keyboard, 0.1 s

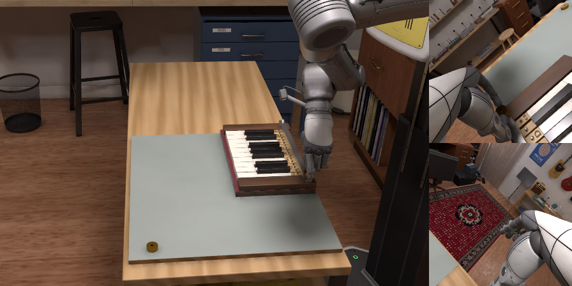R -97 217 1444, 0 100 0, -93 0 -37, 104, tips 9 -10 133, 25 112 135, 7 113 135, -11 113 131. L 254 747 1135, 0 100 0, 3 0 100, 8, tips 17 -34 122, 18 -67 123, 7 -48 68, -11 -47 60. Camera 810, 2 51 86, 100 -3 0

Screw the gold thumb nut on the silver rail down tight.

L> r1 x8 thumb -1 6 2 index -1 -3 2
